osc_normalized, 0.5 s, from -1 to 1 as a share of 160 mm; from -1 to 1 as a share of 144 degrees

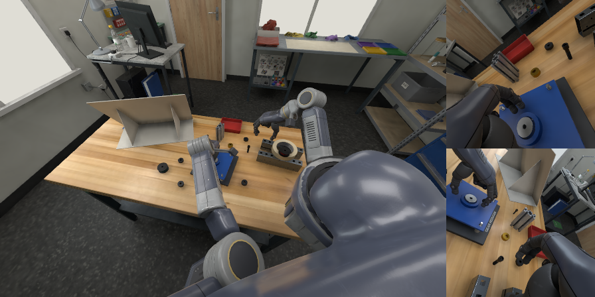R 435 -447 950, -1 0 -100, 88 47 -1, 54, tips 15 12 124, 24 81 125, 6 81 126, -10 40 66, -21 40 59. L 482 -213 871, 0 0 -100, -80 60 0, 64, tips 15 -6 125, 24 -85 125, 6 -85 125, -10 -40 66, -21 -39 59. Base. Head -30 50. Camera 100 -42 1437, 56 -32 -76, -50 -87 0

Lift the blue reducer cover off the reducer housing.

[0.000, 0.000, 0.000, 0.000, 0.000, 0.000, -0.11, 0.000, 0.000, 0.000, 0.000, 0.000, 0.000, 0.000, 0.000, 0.000, 0.000, 0.000, 0.000, 0.000, 0.000, 0.000, 0.003, -0.002, -0.039, 0.000, 0.000, 0.000, -0.03, 0.000, -0.026, 0.000, 0.000, 0.047, 0.000, -0.003, 0.047, 0.000, 0.000, 0.000, 0.000, 0.000, 0.000, 0.000, 0.000, 0.000, 0.000, 0.000, 0.000]
